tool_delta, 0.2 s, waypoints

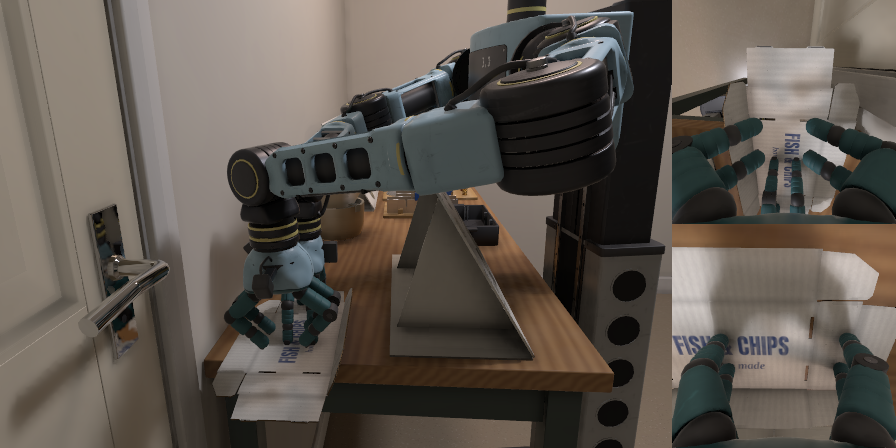R -61 345 707, -1 100 0, 8 0 100, 112, tips 19 -66 131, 19 66 131, -19 66 131, -19 -66 131. L -74 310 557, 5 100 0, -99 5 9, 37, tips 19 27 111, 19 -27 111, -19 -27 111, -19 27 111. Base. Camera 359, -1 27 96, 100 4 0

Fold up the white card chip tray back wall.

R469498511500499500500t500499499i500495502m500493502r500502501 L504505500500500500501t500500500i500499500m500500500r500500500 B500500500
